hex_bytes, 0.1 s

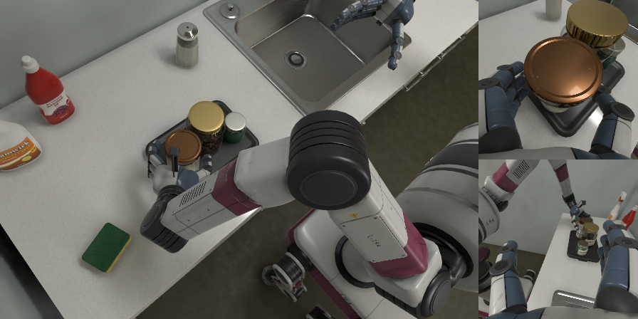R 361 554 535, -60 18 -78, -80 -12 59, 126, tips 0 -75 145, 23 74 147, 0 74 147, -23 74 147. L -23 759 325, 5 56 82, 100 -1 -6, 99, tips 0 59 145, 23 -58 147, 0 -58 147, -23 -57 147. Camera 863, 13 91 39, 99 -15 0

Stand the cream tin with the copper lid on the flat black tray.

80080080080080080000080080080080080080080080080080080080083C8037A58008008002DF80081C8018007E08018007E08018007E0801
